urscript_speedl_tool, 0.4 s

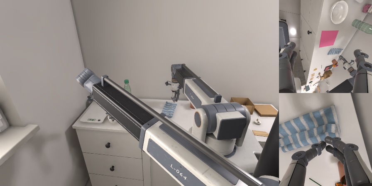R 236 615 1066, 0 100 1, 58 -1 82, 0, tips 0 -7 146, 12 6 147, -12 7 147. L -154 439 728, 29 83 47, -8 -47 88, 126, tips 0 75 145, 12 -74 147, -12 -74 147. Camera 1478, -2 46 89, 100 5 0

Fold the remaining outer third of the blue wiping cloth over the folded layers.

speedl(in_tool([-0.010, 0.028, 0.025, 0.01, 0.01, 1.02]), a=5) # right
rq_move(255) # right
set_thumb([0.000, 0.068, -0.046]) # right
set_index([0.000, -0.055, -0.033]) # right
set_middle([0.000, -0.050, -0.031]) # right
speedl(in_tool([0.000, 0.000, 0.000, 0.00, 0.00, 0.00]), a=5) # left
rq_move(0) # left
set_thumb([0.000, 0.000, 0.000]) # left
set_index([0.000, 0.000, 0.000]) # left
set_middle([0.000, 0.000, 0.000]) # left
